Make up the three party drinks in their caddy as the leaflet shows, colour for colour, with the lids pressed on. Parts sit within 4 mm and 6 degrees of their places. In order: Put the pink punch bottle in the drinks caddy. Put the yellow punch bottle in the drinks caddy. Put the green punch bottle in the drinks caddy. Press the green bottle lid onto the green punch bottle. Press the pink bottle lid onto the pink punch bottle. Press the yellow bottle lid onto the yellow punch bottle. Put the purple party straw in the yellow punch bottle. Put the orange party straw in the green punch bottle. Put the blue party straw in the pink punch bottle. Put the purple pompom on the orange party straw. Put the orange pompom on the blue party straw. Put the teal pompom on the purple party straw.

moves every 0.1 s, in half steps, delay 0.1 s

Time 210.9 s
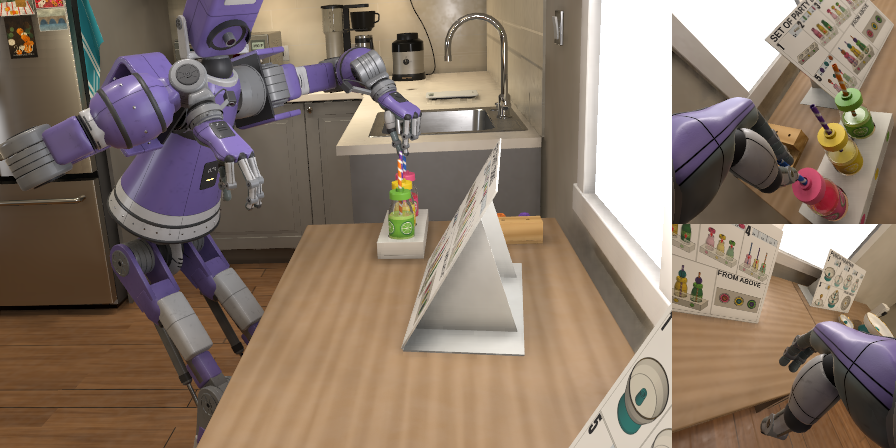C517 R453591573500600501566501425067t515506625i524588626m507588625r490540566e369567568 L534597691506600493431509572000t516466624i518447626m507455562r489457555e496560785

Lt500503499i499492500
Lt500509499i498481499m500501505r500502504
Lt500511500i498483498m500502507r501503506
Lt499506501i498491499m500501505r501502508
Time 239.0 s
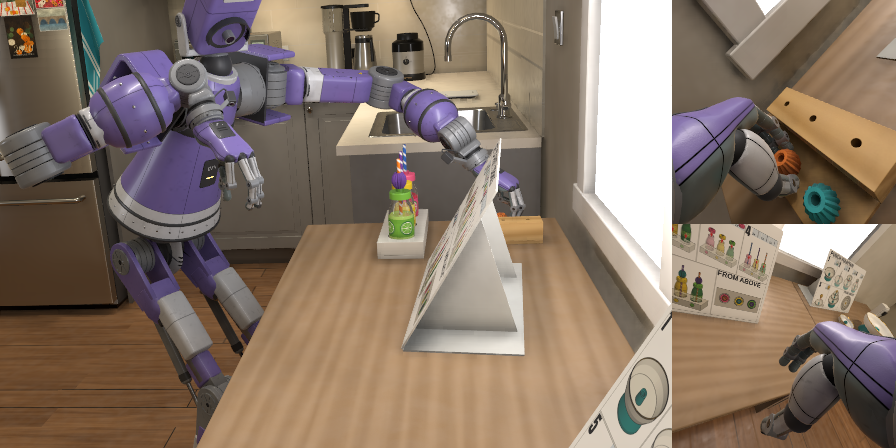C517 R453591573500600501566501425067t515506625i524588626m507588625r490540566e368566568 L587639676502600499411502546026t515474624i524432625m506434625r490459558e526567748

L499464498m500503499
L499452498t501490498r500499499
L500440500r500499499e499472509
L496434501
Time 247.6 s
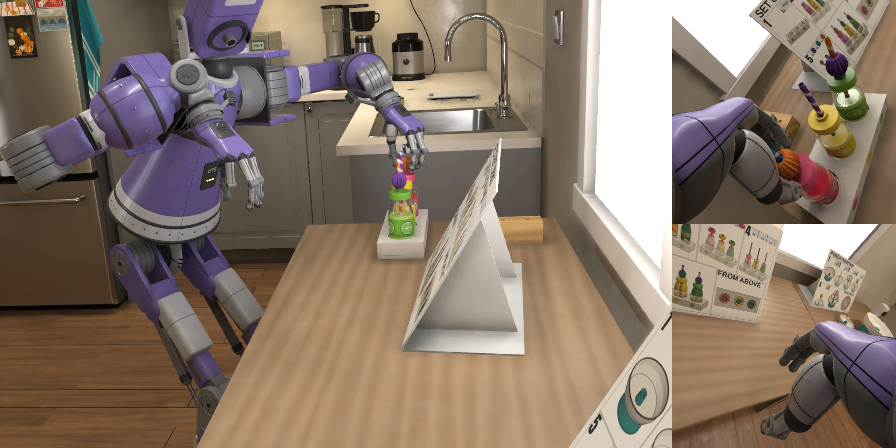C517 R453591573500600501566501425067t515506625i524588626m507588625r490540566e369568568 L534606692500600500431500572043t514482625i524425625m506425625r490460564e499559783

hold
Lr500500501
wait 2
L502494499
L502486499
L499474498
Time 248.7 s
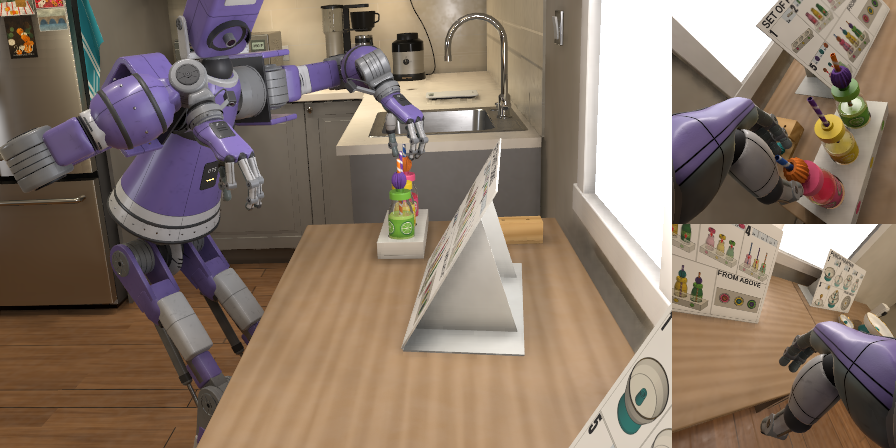C517 R453591573500600501566501425067t515506625i524588626m507588625r490540566e369568568 L534596692501600500431500572042t515482625i524425625m506424625r490460566e500558782

L511440496
L523452493501498502500
L534468489501494502500
L550486485501490502500
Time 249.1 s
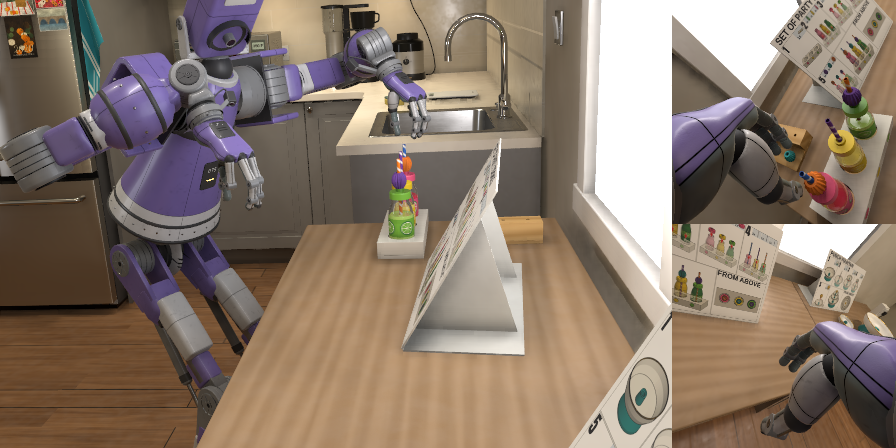C517 R453591573500600501566501425067t515506625i524588626m507588625r490540566e369568568 L537586691500600500430500572042t515482625i524425625m506424625r490460566e503557779

L561496480500490500500
L566502476500490500500
L565502474500490500500
L562508478500490500500
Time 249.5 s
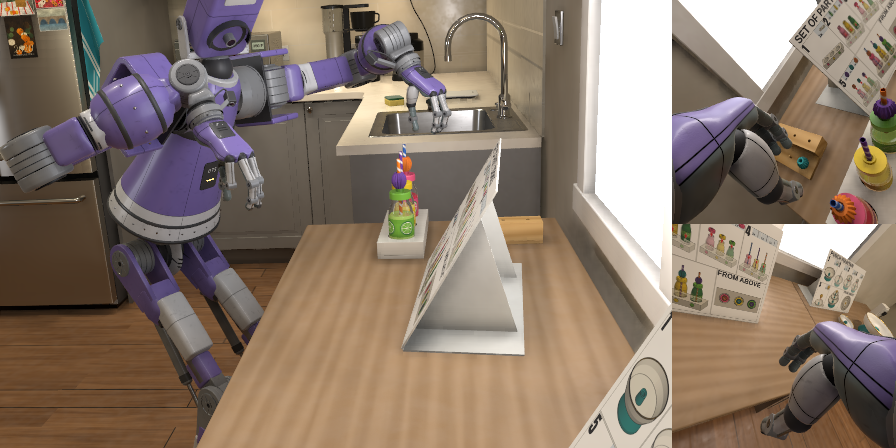C517 R453591573500600501566501425067t515506625i524588626m507588625r490540566e369568568 L550584687499600501425499566042t515482625i524425625m506424625r490460566e512556771

L559518481502488499500e524496469
Re500500500 L554528483502488499500
L550536480499488498500e519502473
Re504508499 L547548482500488500500
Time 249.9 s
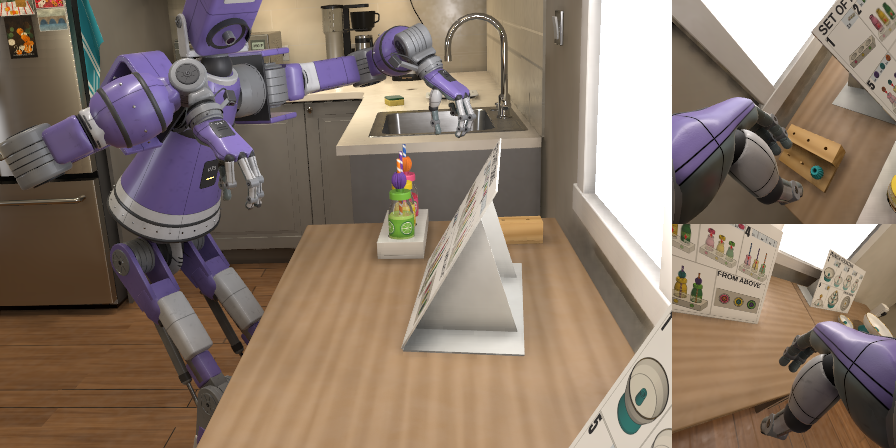C517 R453591573500600501566501425067t515506625i524588626m507588625r490540566e369567568 L562589683498600502420497560042t515482625i524425625m506424625r490460566e517556764

L545548482499488498500e517504476
L538558487500488500500
L534554487499488498500
L522566489
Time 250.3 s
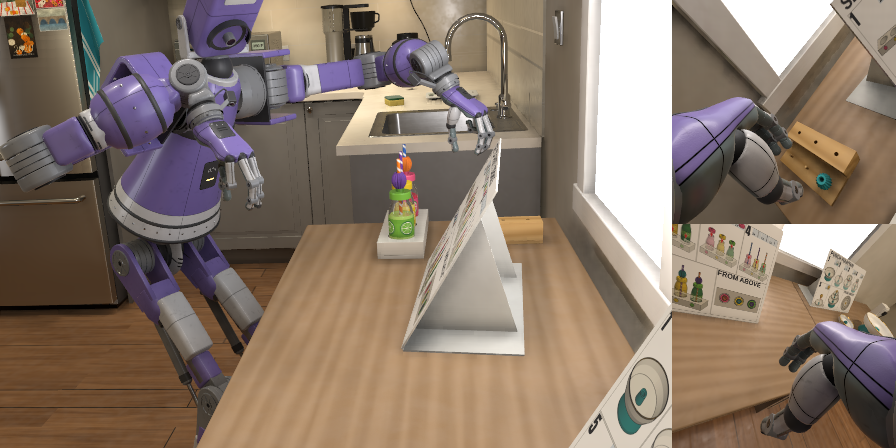C517 R453591573500600501566501425067t515506625i524588626m507588625r490540566e369567568 L571599679498600501415497552042t515482625i524425625m506424625r490460566e521558759

L511564489499496498500
L504566494
L501566497
L500566500
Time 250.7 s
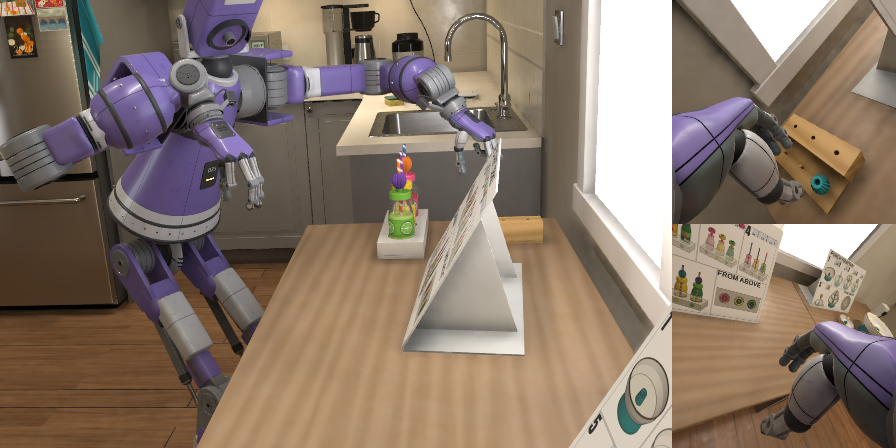C517 R453591573500600501566501425067t515506625i524588626m507588625r490540566e369567568 L573613677498600501413498550042t515482625i524425625m506424625r490460566e522562758

L501560502
L501552502e501508497
L501544502500500500500
L501530502
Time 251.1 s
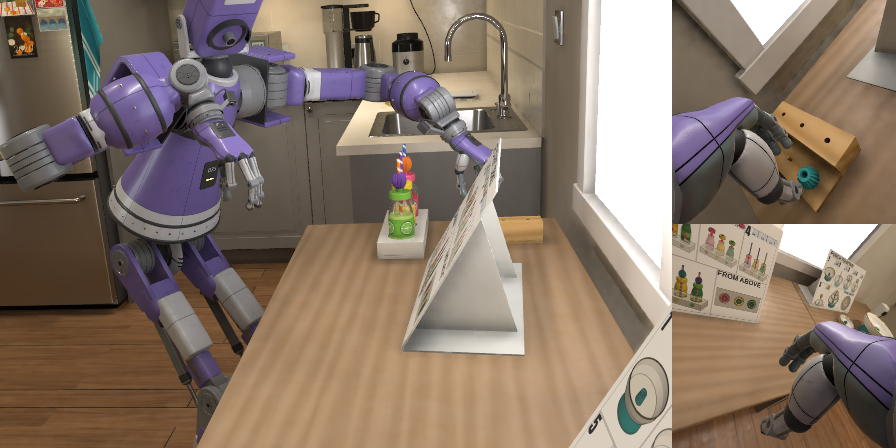C517 R453591573500600501566501425067t515506625i524588626m507588625r490540566e369567568 L573624678498600501413498550042t515482625i524425625m506424625r490460566e522565757

L501520502
hold
L500502500
hold
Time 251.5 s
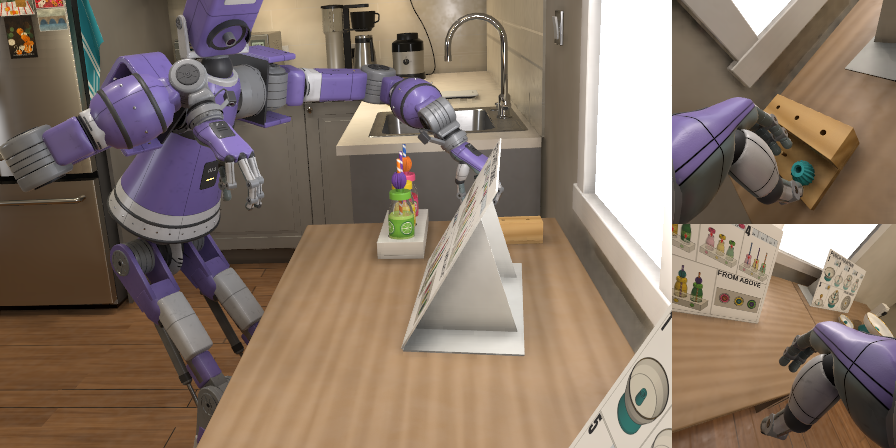C517 R453591573500600501566501425067t515506625i524588626m507588625r490540566e369567568 L573629678498600501413498550042t515482625i524425625m506424625r490460566e522566757

hold
L499502498
L501506497
L501510497
L499512498
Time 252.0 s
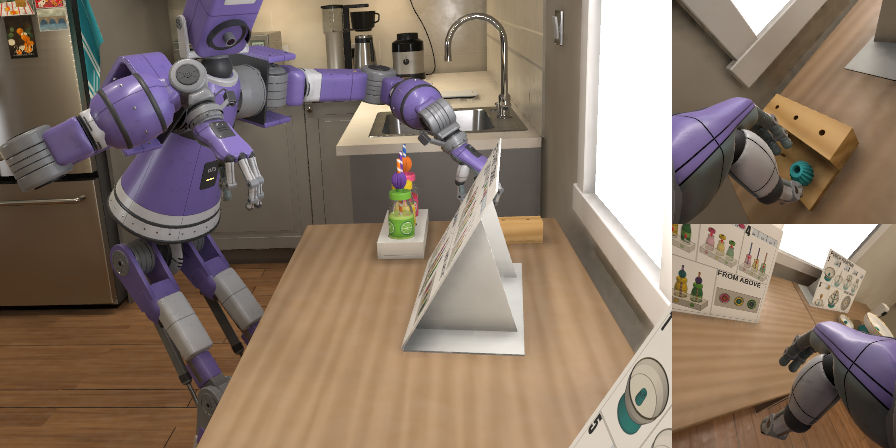C517 R453591573500600501566501425067t515506625i524588626m507588625r490540566e369567568 L574630677498600501413498550042t515482625i524425625m506424625r490460566e522566756

L499514498
L499514498
L500512500
L500512500
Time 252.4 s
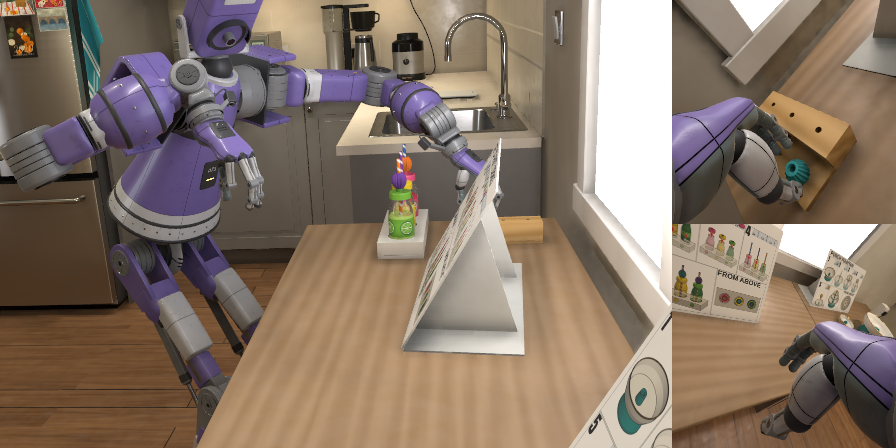C517 R453591573500600501566501425067t515506625i524588626m507588625r490540566e369567568 L573632677498600501413498550042t515482625i524425625m506424625r490460566e522567756

L502512499
L502512499
L500512500
L500512500
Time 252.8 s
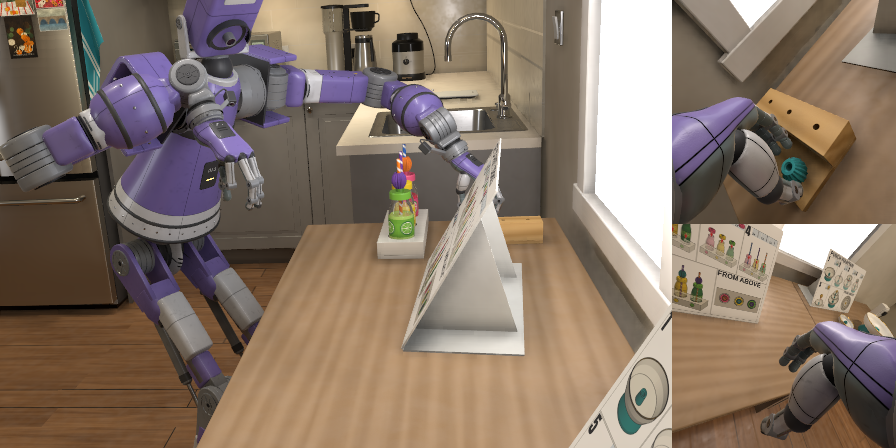C517 R453591573500600501566501425067t515506625i524588626m507588625r490540566e369567568 L574635677498600501413498550042t515482625i524425625m506424625r490460566e522568755

L500512500
L500512500
L500512500
L500510500
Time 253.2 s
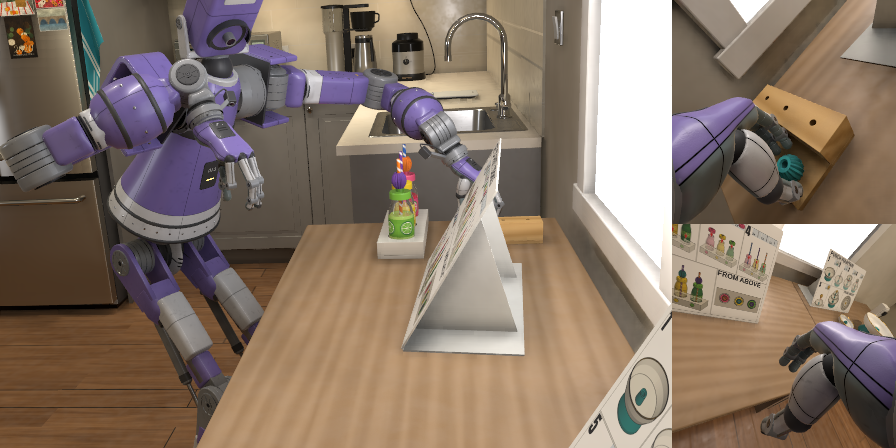C517 R453591573500600501566501425067t515506625i524588626m507588625r490540566e369567568 L574637677498600501413498550042t515482625i524425625m506424625r490460566e522569755

L501510502
L501508502
L498506501
hold
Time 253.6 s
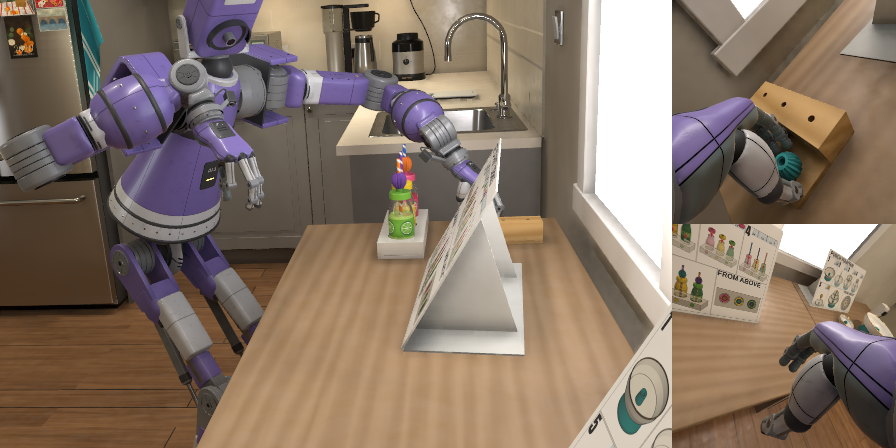C517 R453591573500600501566501425067t515506625i524588626m507588625r490540566e369567568 L574639677498600501413498550042t515482625i524425625m506424625r490460566e522570755

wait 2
Lt500494500i500505500m500505500
hold
Lt500494500i500505500m500505500
Lt500495500i500505500m500505500
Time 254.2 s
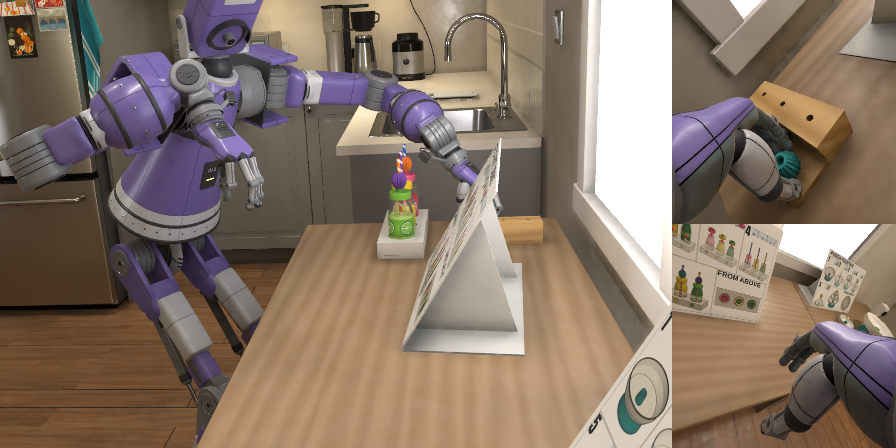C517 R453591573500600501566501425067t515506625i524588626m507588625r490540566e369567568 L573639677498600501413498550035t515478625i524429625m506428625r490460566e522570755

Lt500495500i500505500m500505500
Lt500494500i500505500m500505500
Lt500497499i499501500m500501500
Lt500493498i499502499m500502499r500500499
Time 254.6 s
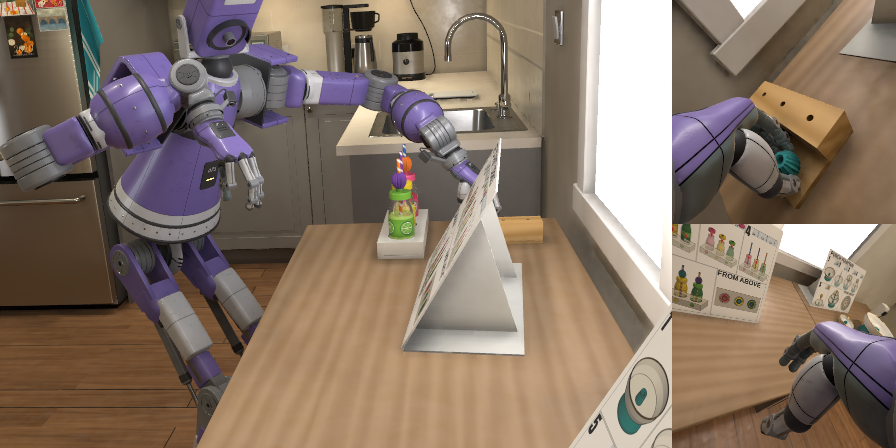C517 R453591573500600501566501425067t515506625i524588626m507588625r490540566e369567568 L573639677498600501413498550027t515475625i524433626m506432626r490460566e522570755

Lt501488497i499505499m500504498r500500497
Lt501487496i499506498m500506497
Lt501488497m500506498r500500497
Lt501488497i499507498m500506498r500500497
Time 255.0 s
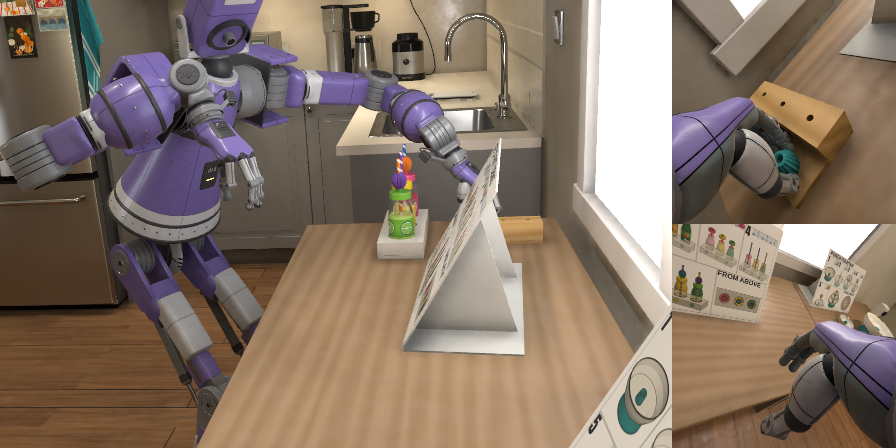C517 R453591573500600501566501425067t515506625i524588626m507588625r490540566e369567568 L573639677498600501413498550025t515473624i524433625m506432625r490460563e522570755

hold
Lr500500497
hold
L500496500r500499497
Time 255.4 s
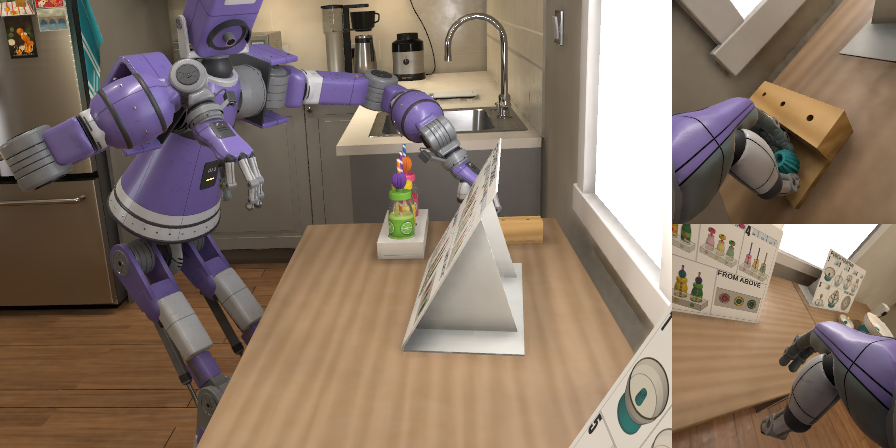C517 R453591573500600501566501425067t515506625i524588626m507588625r490540566e369567568 L573639677498600501413498550025t515473624i524433625m506432625r490460559e522570755

L500490500
L501478502
L501464502r500499498
L503452501
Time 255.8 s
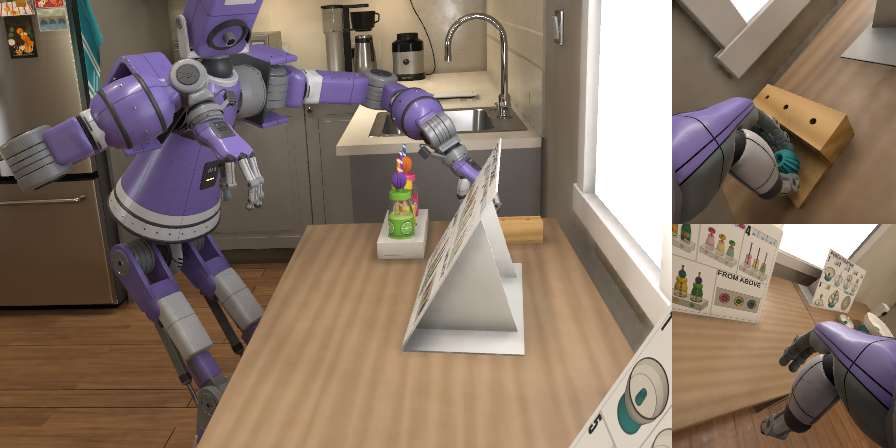C517 R453591573500600501566501425067t515506625i524588626m507588625r490540566e369567568 L574636677498600501413498550025t515473624i524433625m506432625r490459557e522569755

L504440499
L504432499
L503428501e500472506
Re502502499 L497428503
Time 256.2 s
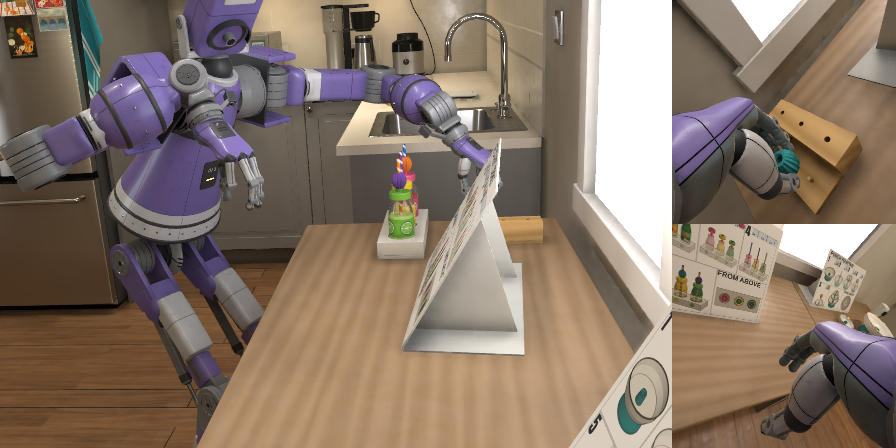C517 R453591573500600501566501425067t515506625i524588626m507588625r490540566e369567568 L574623677498600501413498550025t515473624i524433625m506432625r490458556e522566757

L494428500
L490428495
L483434496501502502500
L477430496500504500500
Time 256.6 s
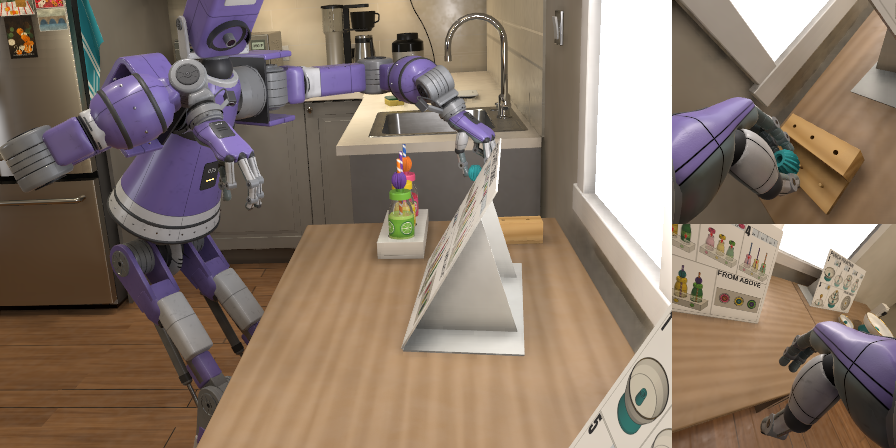C517 R453591573500600501566501425067t515506625i524588626m507588625r490540566e369568568 L572606677498600501414498550025t515473624i524434625m506432625r490458556e521559758

L474432495500506500500
L469434493
L464440495501504502500
L457446495501506502500
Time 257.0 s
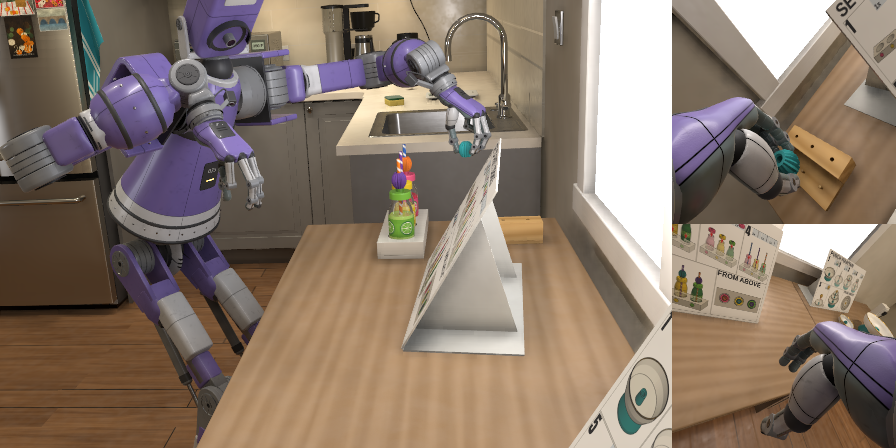C517 R453591573500600501566501425067t515506625i524588626m507588625r490540566e369568568 L565593676498600501415498553025t515473624i524434625m506432625r490458556e521556759

L453456495500506500500
L446468493500506500500
L438476490500506500500
L433480488501506502500
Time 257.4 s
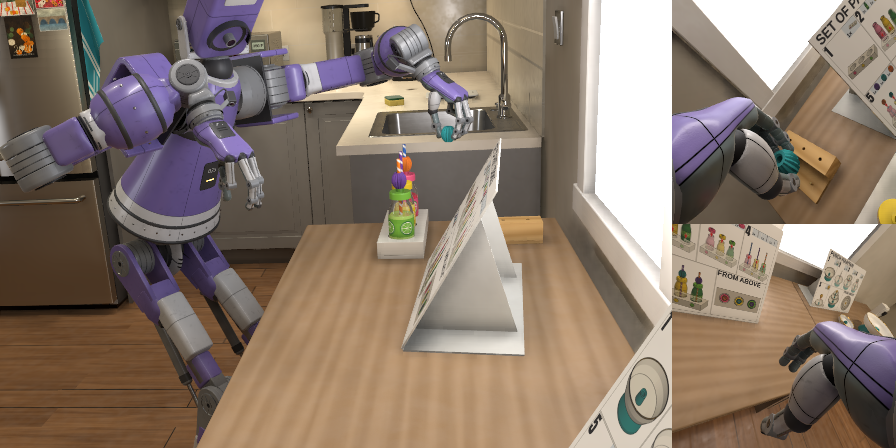C517 R453591573500600501566501425067t515506625i524588626m507588625r490540566e369568568 L556586675499600501418498557025t515473624i524434625m506432625r490458556e520554760

L432484486501508502500
L430488487501508502500
L433494488500506500500
L439504492500504500500
